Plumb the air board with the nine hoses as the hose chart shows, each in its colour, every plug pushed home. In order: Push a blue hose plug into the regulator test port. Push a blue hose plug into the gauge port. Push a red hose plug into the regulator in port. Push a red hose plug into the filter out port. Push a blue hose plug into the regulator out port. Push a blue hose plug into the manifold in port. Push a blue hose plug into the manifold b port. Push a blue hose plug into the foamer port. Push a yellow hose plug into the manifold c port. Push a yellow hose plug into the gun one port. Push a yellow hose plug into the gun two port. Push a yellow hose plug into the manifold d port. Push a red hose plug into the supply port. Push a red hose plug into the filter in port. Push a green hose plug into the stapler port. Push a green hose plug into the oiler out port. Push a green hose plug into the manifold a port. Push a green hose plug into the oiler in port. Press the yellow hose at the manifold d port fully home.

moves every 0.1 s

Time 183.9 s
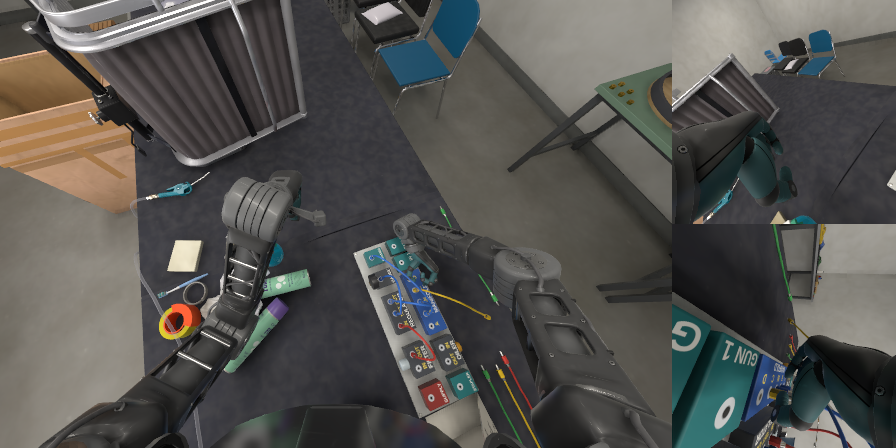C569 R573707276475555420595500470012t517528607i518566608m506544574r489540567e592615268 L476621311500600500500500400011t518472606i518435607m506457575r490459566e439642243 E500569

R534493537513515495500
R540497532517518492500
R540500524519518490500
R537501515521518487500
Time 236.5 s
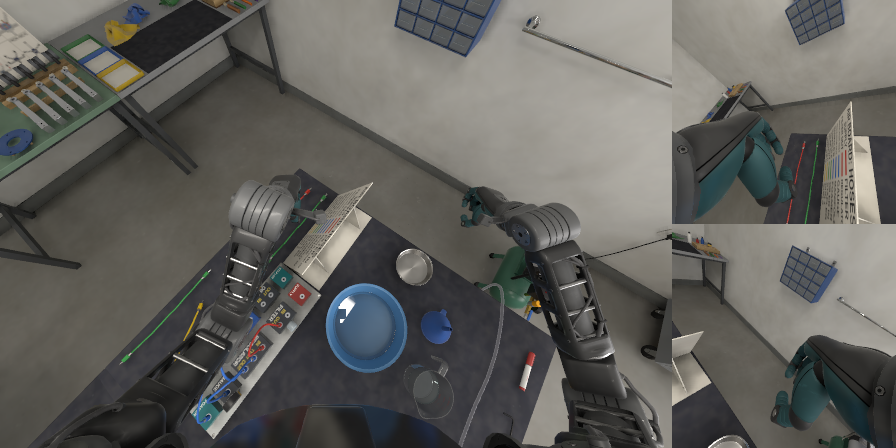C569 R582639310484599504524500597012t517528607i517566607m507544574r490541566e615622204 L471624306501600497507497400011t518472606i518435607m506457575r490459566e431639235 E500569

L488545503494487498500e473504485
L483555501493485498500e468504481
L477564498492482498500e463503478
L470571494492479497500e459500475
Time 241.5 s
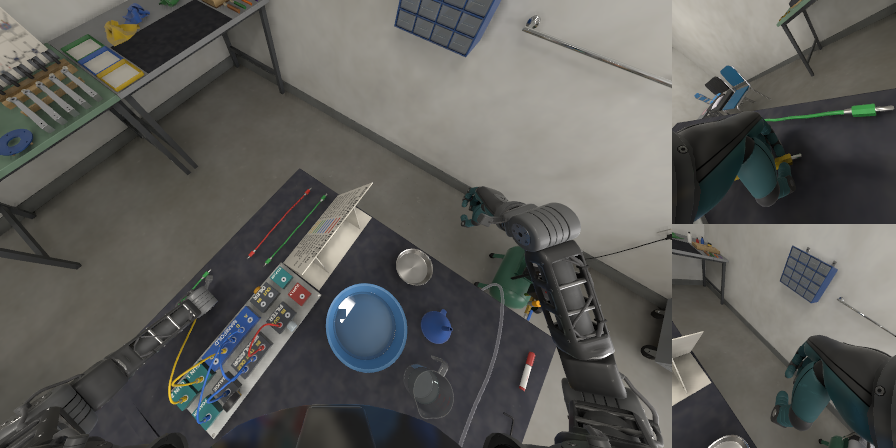C569 R585641314484599504525500597012t517528607i517566607m507544574r490541566e617623207 L365736254501600491599500512002t518466605i519441607m506457572r490459564e374620204 E500569

L500493499t502483491i503517490m500500497r500500497
L500487500m500500497r500500497
L501483500t502483491m500500497
L500481500m500500497r500500497
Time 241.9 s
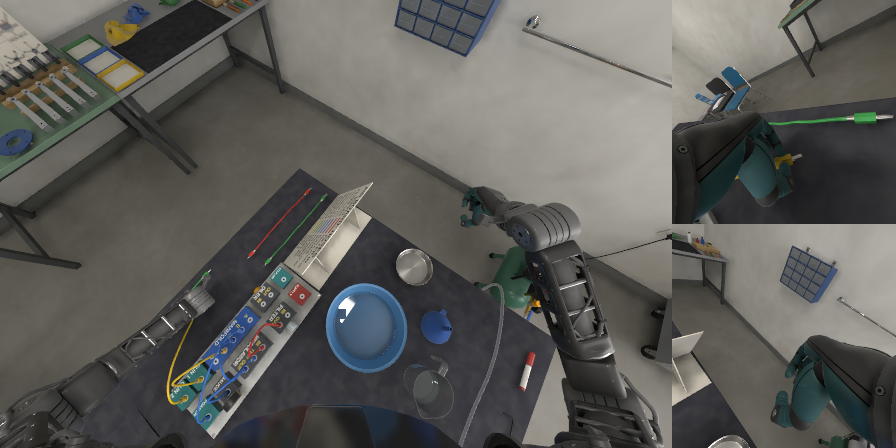C569 R582639310484599504524500597012t517528607i517566607m507544574r490541566e615622204 L363729250501600491599500512002t518466606i519442608m506457569r490459561e369615198 E500569

L500483500m500500497r500499497
L499490500
L500496500t502483490m500500497r500499497
hold
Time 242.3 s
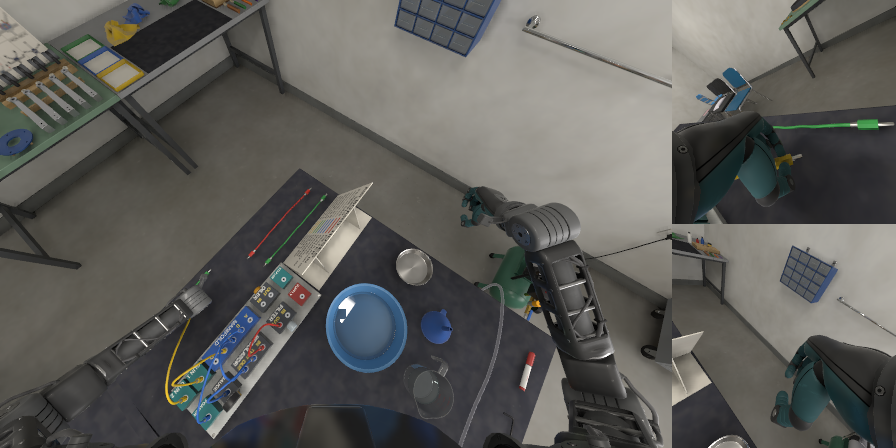C569 R585641314484599504525500597012t517528607i517566607m507544574r490541566e617623207 L365727254501600491599500512002t518466606i519442608m506457565r490458557e369613202 E500569

hold
L501495499498499500500m500499498r500499499
L502490498496497499500
L504486495494493499500
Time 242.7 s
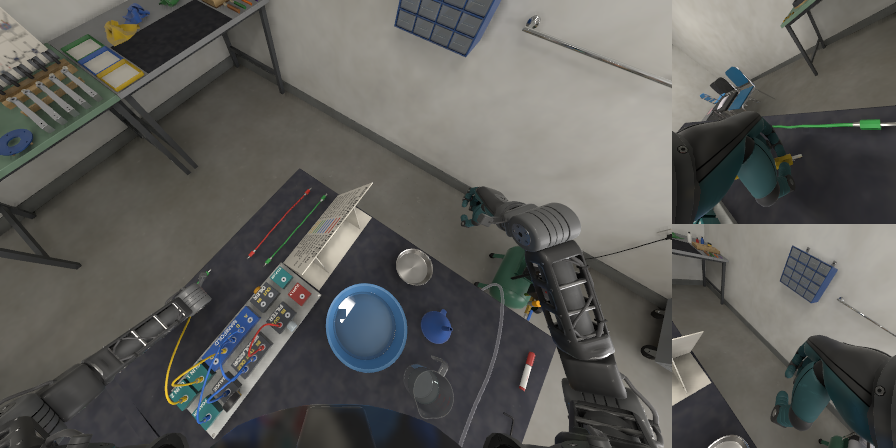C569 R585641314484599504525500597012t517528607i517566607m507544574r490541566e617623207 L366724253502599488599499515002t518466606i519442608m506456563r490457556e369612203 E500569

L506485490491488498500e497496505
L510484484488482497500e498497505
L512482480487478496500
L515484475486476494500
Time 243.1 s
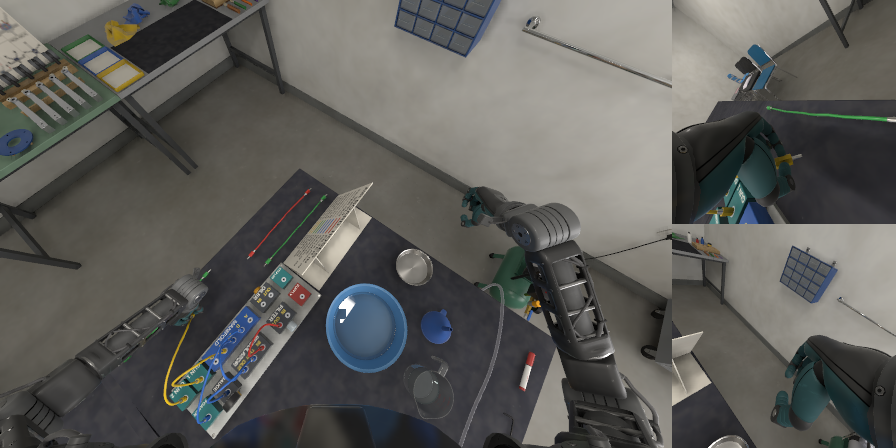C569 R582639310484599504524500597012t517528607i517566607m507544574r490541566e615622204 L368716242512596474592500540002t518466606i519442608m506456563r490457556e365610199 E500569

L516487471486476493500
L518491470486476492500
L519494470487477490500
L520497470487478488500
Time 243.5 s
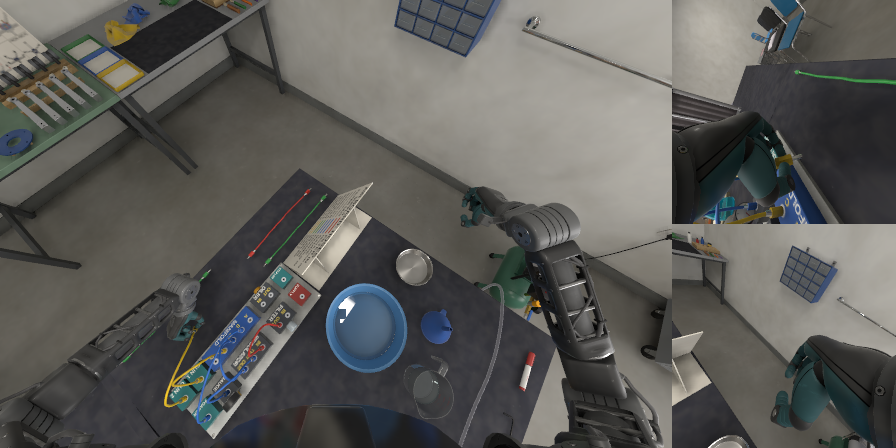C569 R582639310484599504524500597012t517528607i517566607m507544574r490541566e615622204 L376712229534587464574499568002t518466606i519442608m506456563r490457556e366610197 E500569

L519499469487479487500
L519500468487480485500
L519501468488481484500
L518503468489481484500
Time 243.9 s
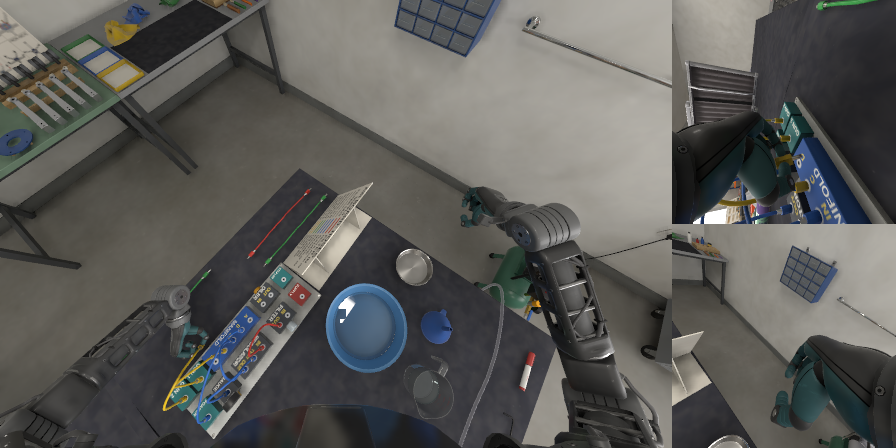C569 R582639310484599504524500597012t517528607i517566607m507544574r490541566e615622204 L384712218557573463554500584002t518466606i519442608m506456563r490457556e368612193 E500569

L519505469491481484500
L516507473493483486500
L513509478496486489500
L509510486498491492500
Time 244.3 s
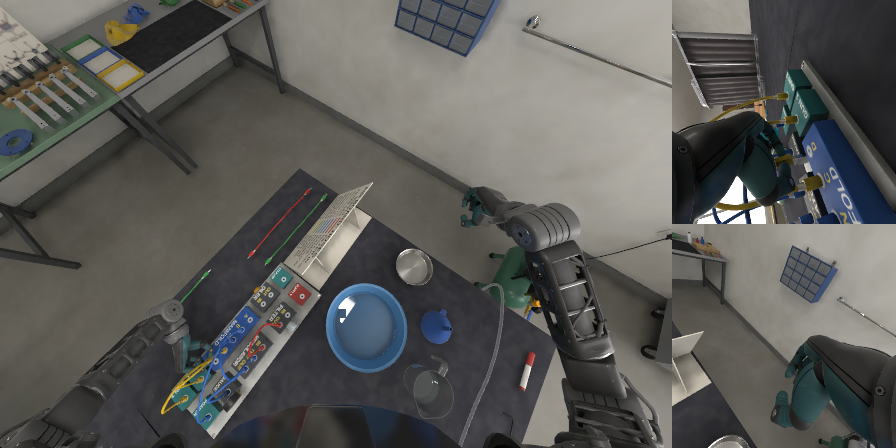C569 R582639310484599504524500597012t517528607i517566607m507544574r490541566e615622204 L392714206579555474531500595002t518466606i519442608m506456563r490457556e371616188 E500569

L507509492499495495500
L504506497499498498500
L501502499
hold
hold
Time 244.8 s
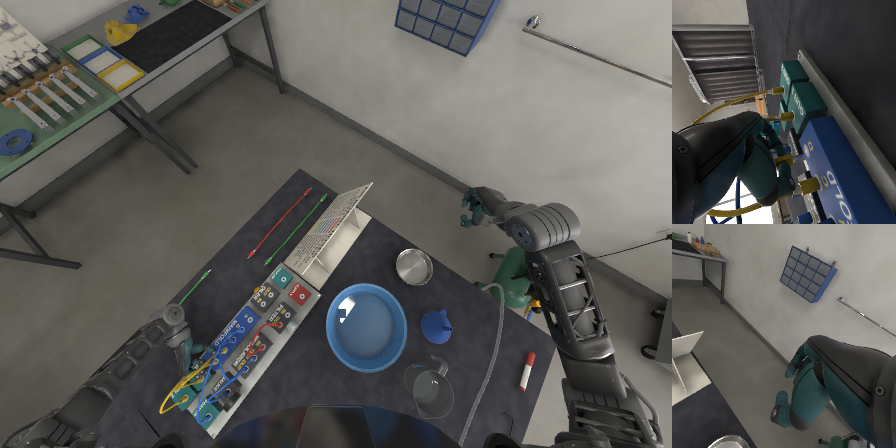C569 R582640310484599504524500597012t517528607i517566607m507544574r490541566e615622204 L393716205582553476528500596002t518466606i519442608m506456563r490457556e373618188 E500569

L497503499
L495505497
L496506497
L498505499
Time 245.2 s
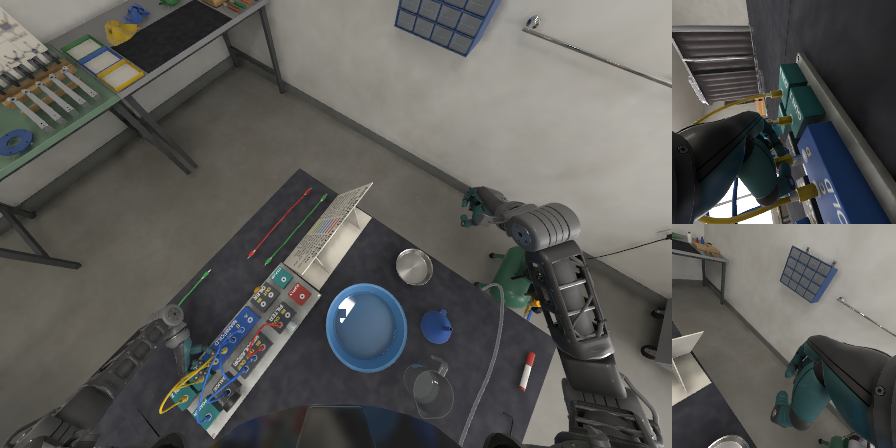C569 R582640310484599504524500597012t517528607i517566607m507544574r490541566e615622204 L392718204582553476528500596002t518466606i519442608m506456563r490457556e374619189 E500569

L499504501
L499504501
L499504501
L498504501
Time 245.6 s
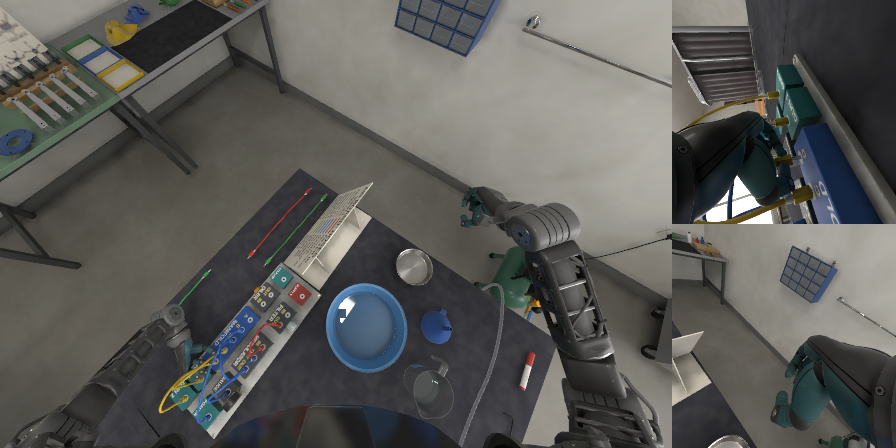C569 R582640310484599504524500597012t517528607i517566607m507544574r490541566e615622204 L392719205582552476528500596002t518466606i519442608m506456563r490457556e375620190 E500569

Lt502482489i503518488m500499500
hold
hold
L499501500
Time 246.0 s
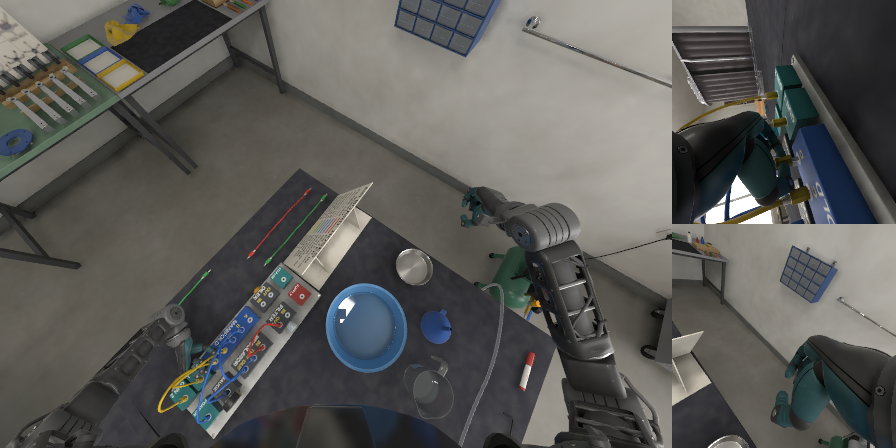C569 R582639310484599504524500597012t517528607i517566607m507544574r490541566e615622204 L391720205582552476528500596002t517466606i518442608m506455563r490457556e375620190 E500569

L499502500
L500505501
L500508501
L500509501
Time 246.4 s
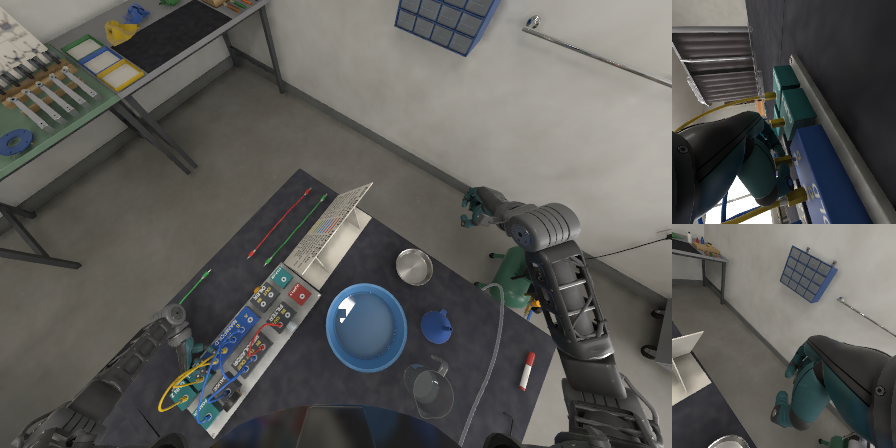C569 R582640310484599504524500597012t517528607i517566607m507544574r490541566e615622204 L391721205582552476528500596002t517466606i518441608m506455563r490457556e376622191 E500569

L500508501
hold
hold
hold
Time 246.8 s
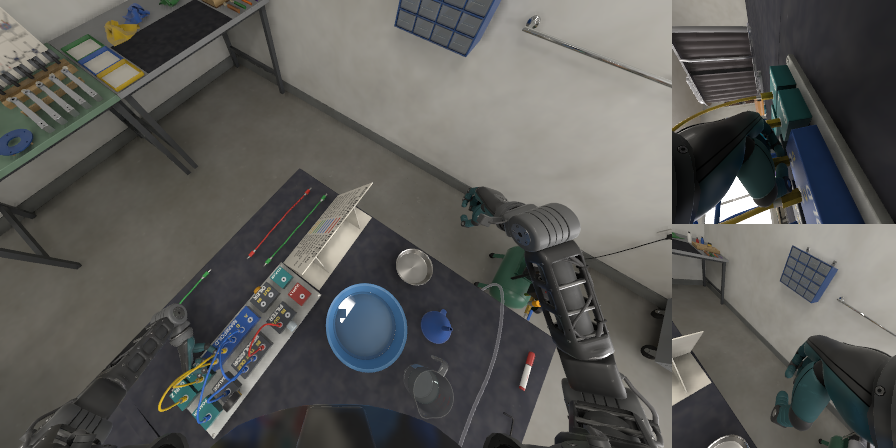C569 R582640310484599504524500597012t517528607i517566607m507544574r490541566e615622204 L391723205582553476528500596002t515465606i518441609m506455563r490457556e377623192 E500569

hold
L499500501
L499498501
L499497501
L498498501
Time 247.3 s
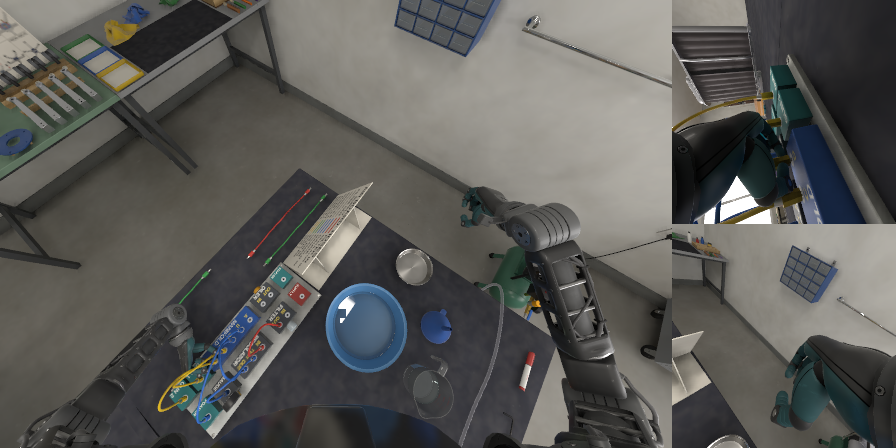C569 R585641314484599504525500597012t517528607i517566607m507544574r490541566e617623207 L394724209581553476529500596002t516465606i518441609m506455563r490457556e379623196 E500569

hold
L498499501
hold
L498502501
L497504500
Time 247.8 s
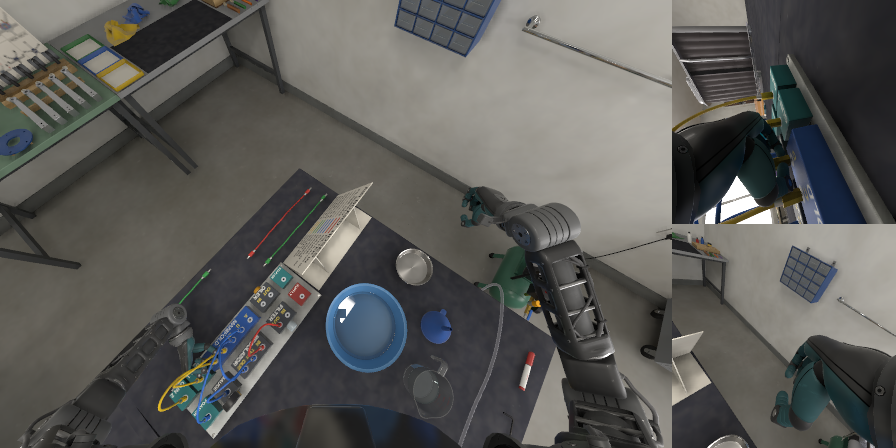C569 R582639310484599504524500597012t517528607i517566607m507544574r490541566e615622204 L391723205582552476528500596002t516465606i518441609m506455563r490457556e377622192 E500569

L497506500
L498507500
L498506499
hold
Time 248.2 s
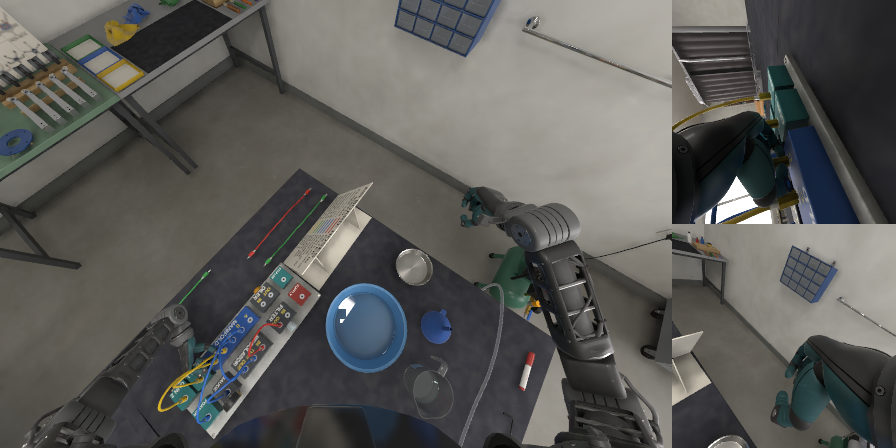C569 R582640310484599504524500597012t517528607i517566607m507544574r490541566e615622204 L391724205582552476528500596002t514465606i518441609m506455563r490457556e378623192 E500569

L499504499
L500504500
L500504501
L499504502
L497504502
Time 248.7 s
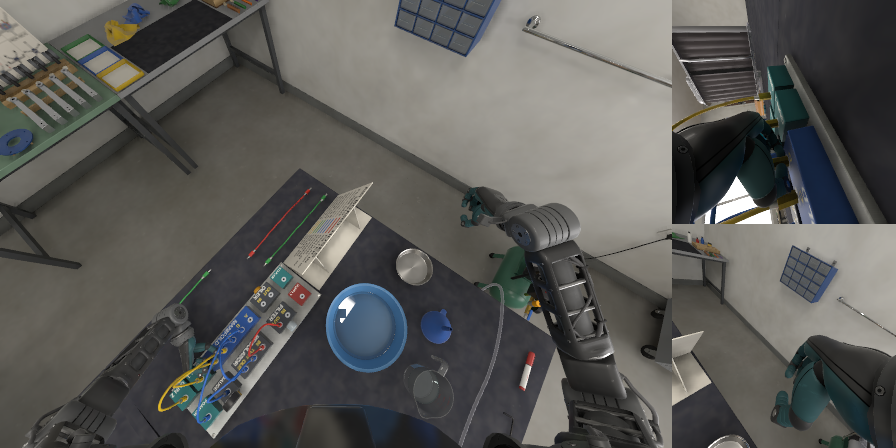C569 R582640310484599504524500597012t517528607i517566607m507544574r490541566e615622204 L391724205582552476528501596002t514465605i518441609m506455563r490457556e378623193 E500569

L496504501
L497503500
L498503499
L498500499
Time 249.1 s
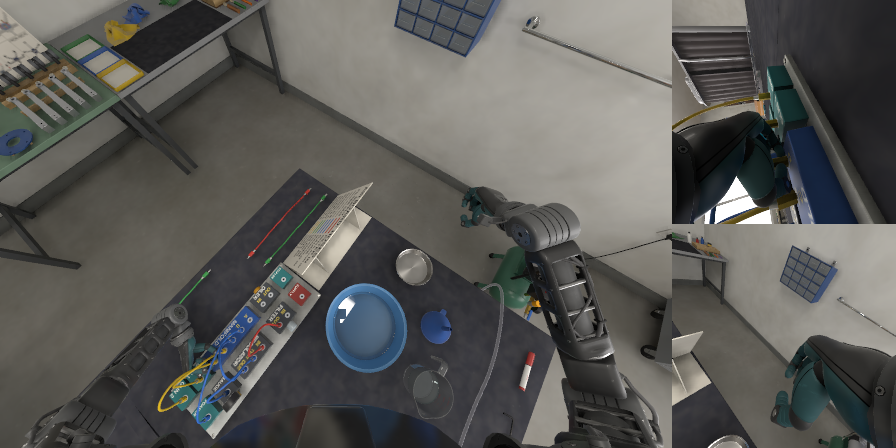C569 R582640310484599504524500597012t517528607i517566607m507544574r490541566e615622204 L391724205582553476528500596002t513465605i518441609m506455563r490457556e378623193 E500569

L498497500
hold
L498498501
hold
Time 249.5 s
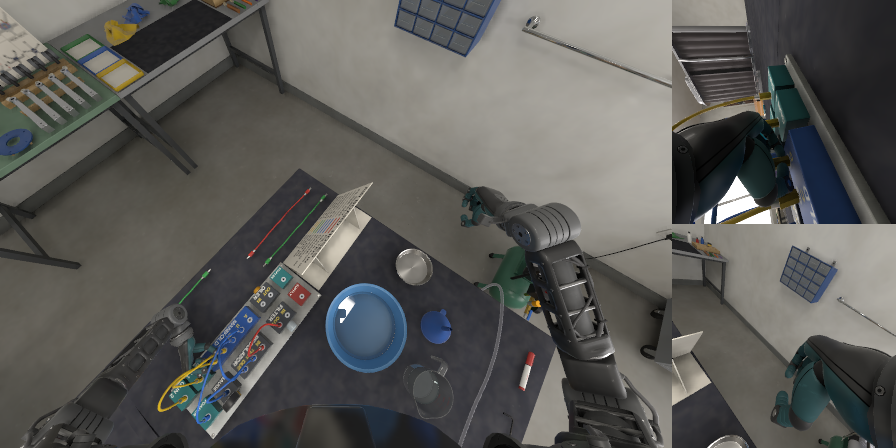C569 R585641314484599504525500597012t517528607i517566607m507544574r490541566e617623207 L394725209581553476529500596002t516465606i518441609m506455563r490457556e379624196 E500569

hold
Lt502490495i502510494
Lt499500500i500501500
Lt500502500i500498500
L498499500t500505500i499496500
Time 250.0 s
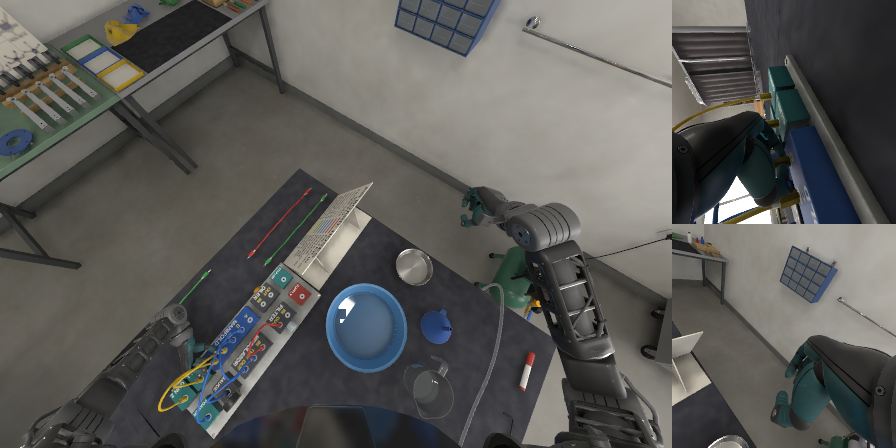C569 R582639310484599504524500597012t517528607i517566607m507544574r490541566e615622204 L391723205582553476528500596004t515467606i518440609m506455563r490457556e377623192 E500569

Lt500507500i499492499m500501503r500501502
Lt501506501i499493499m500501507r500502506
Lt502502501i500496499m500502508r500502508
Lt502499500m500501507r500502506
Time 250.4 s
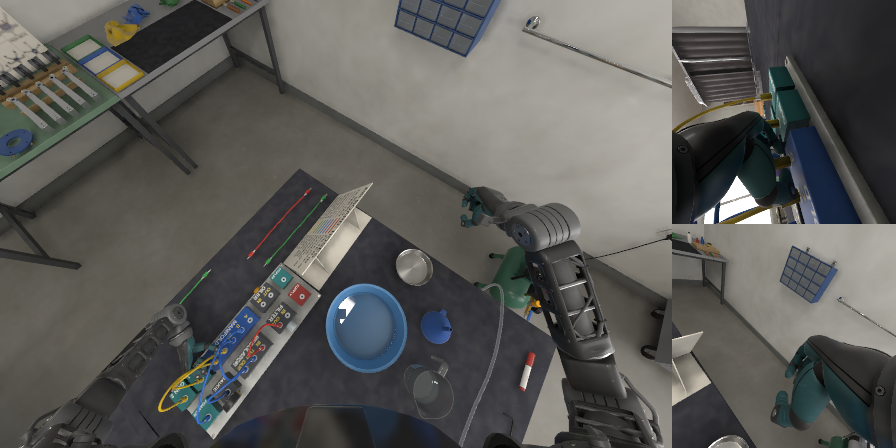C569 R582639310484599504524500597012t517528607i517566607m507544574r490541566e615622204 L391723205582553476528500596012t517473607i518434608m506457570r490459562e377623192 E500569

Li500499499m500500504r500501504
Lm500500503r500500503
Lr500500502
Li499499500m500500501
hold
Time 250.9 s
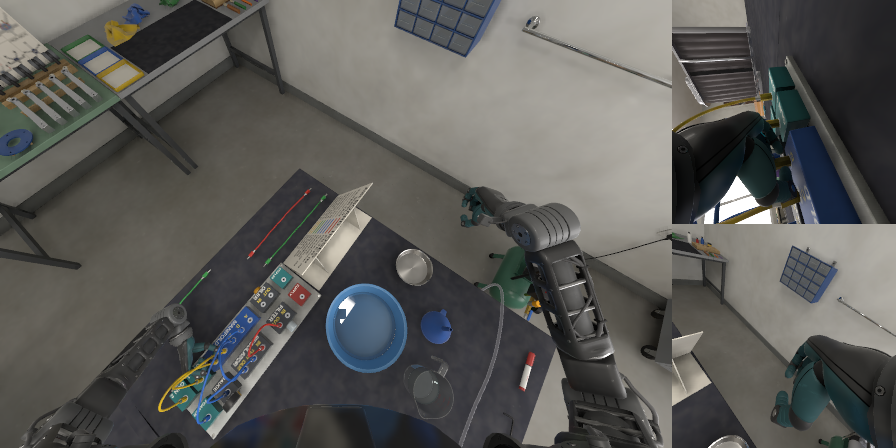C569 R582639310484599504524500597012t517528607i517566607m507544574r490541566e615622204 L391723205581553476529500596011t517471606i518434607m506457574r490460566e377623192 E500569

L496498500
L490494502
L482488506500501501500
L477483510501504503500i500501500
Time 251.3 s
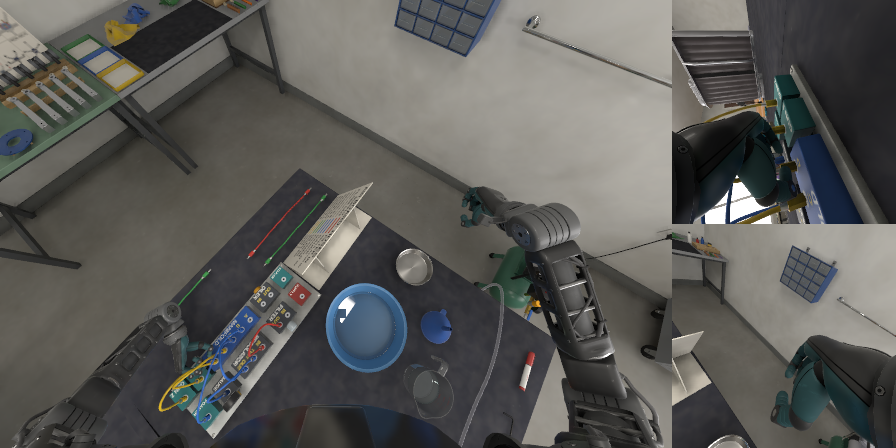C569 R582639310484599504524500597012t517528607i517566607m507544574r490541566e615622204 L386720207581553475530500596011t517471606i517433607m506457574r490460566e375621193 E500569

L475480516503511506500
L475477521504520509500
L477477527506525512500
L481479530508527512500
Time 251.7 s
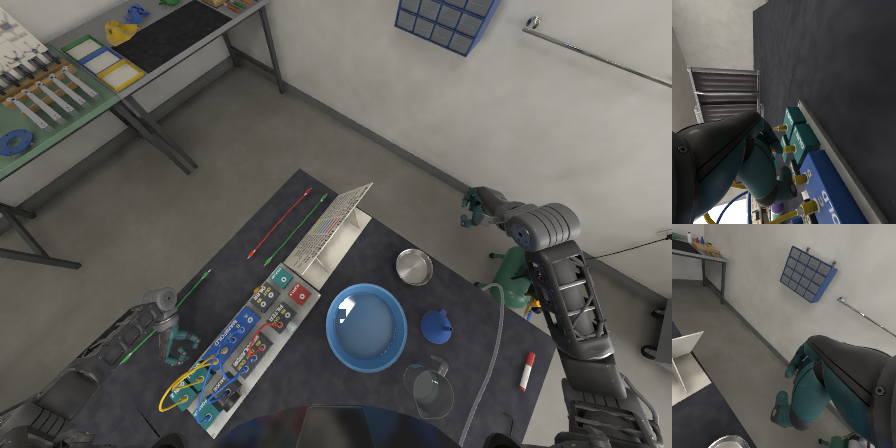C569 R582639310484599504524500597012t517528607i517566607m507544574r490541566e615622204 L375711215563566459555500584011t517471606i517434607m506457574r490460566e368613195 E500569

L483481532509527512500
L485481534510527511500
L486480538511527510500
L487481539512527509500
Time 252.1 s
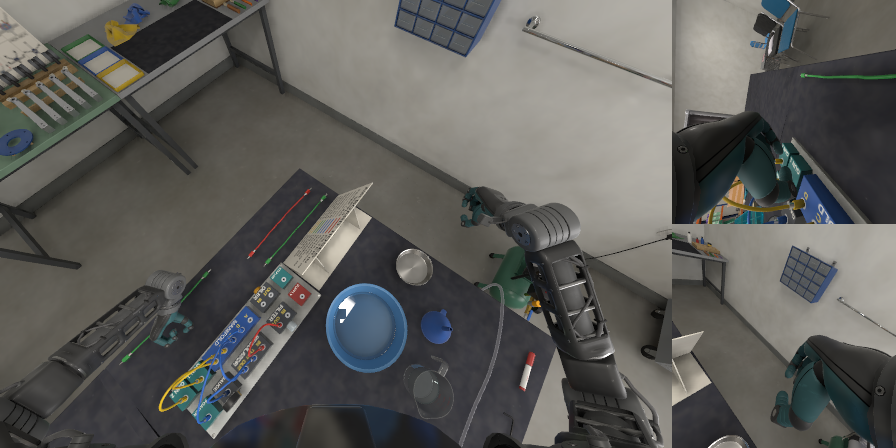C569 R582640310484599504524500597012t517528607i517566607m507544574r490541566e615622204 L368704229534580451583500556011t517471606i517434607m506457574r490460566e363606199 E500569

L488483541513527507500
L489484542513526506500
L491485544513526505500
L492487545514526504500
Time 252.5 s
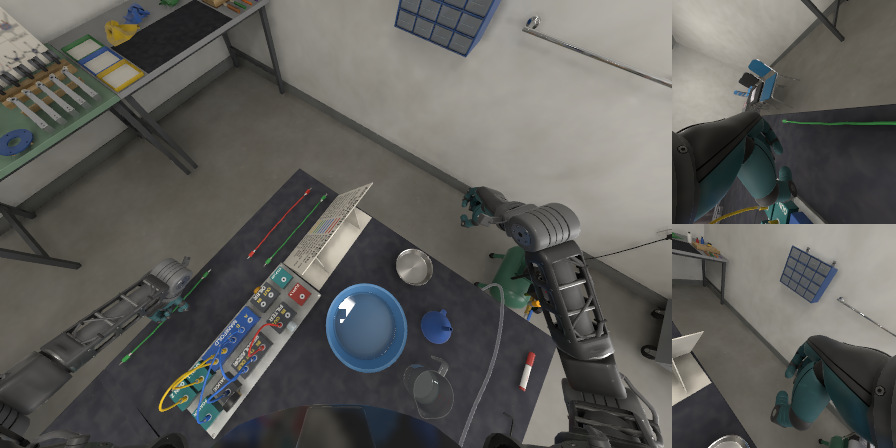C569 R582639310484599504524500597012t517528607i517566607m507544574r490541566e615622204 L363698247509591459598500522011t517471606i517434607m506457574r490460566e360601202 E500569

L493487545514526502500e493484508
L493486544513526501500
L493486546513526499500
L495488548513526498500
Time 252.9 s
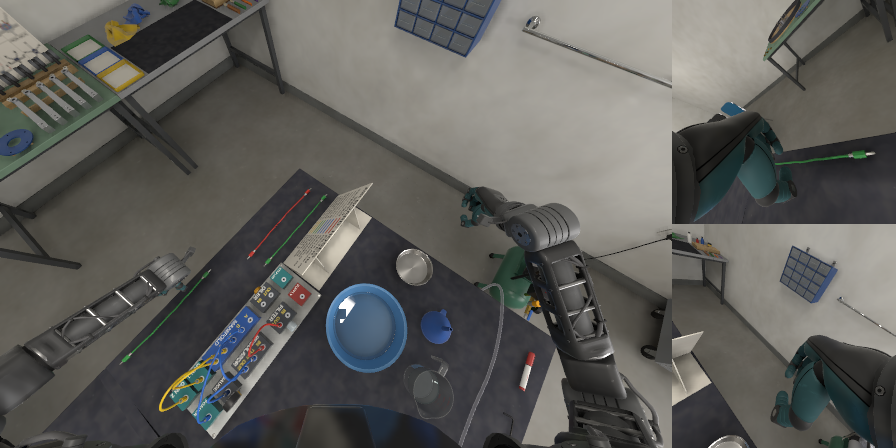C569 R582640310484599504524500597012t517528607i517566607m507544574r490541566e615622204 L360693264497596473599500490011t517471606i517434607m506457574r490460566e357595205 E500569

L496488549513526497500
L499489549512526496500
L499490548512526495500
L499490548512526494500
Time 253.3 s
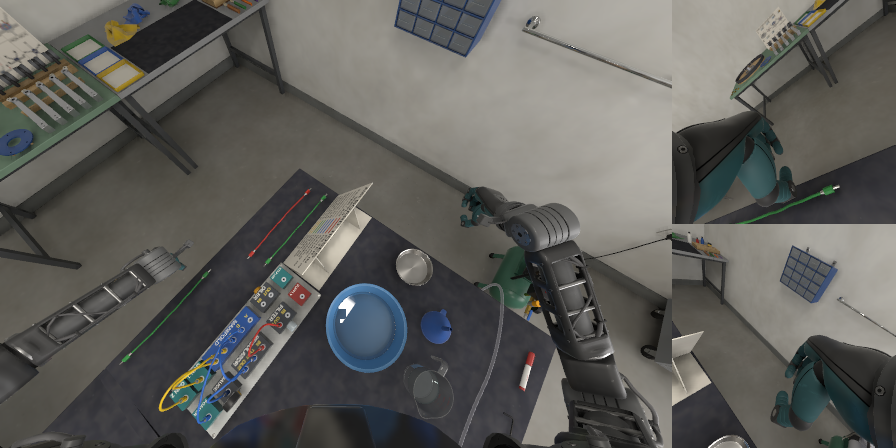C569 R582640310484599504524500597012t517528607i517566607m507544574r490541566e615622204 L359689287496600493587500450011t517471606i517434607m506457574r490460566e356590206 E500569

L498489547511526493500
L498490545510525492500
L499491539509523491500
L500493531507520492500
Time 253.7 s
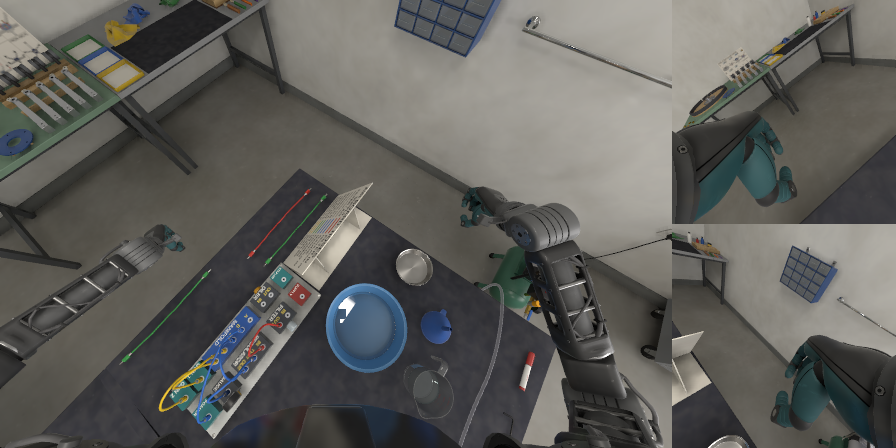C569 R582640310484599504524500597012t517528607i517566607m507544574r490541566e615622204 L359684305507600505564500424011t517471606i517434607m506457574r490460566e355587208 E500569

L500495523505516494500
L500498515504511495500
L499499508503506497500
L499500503
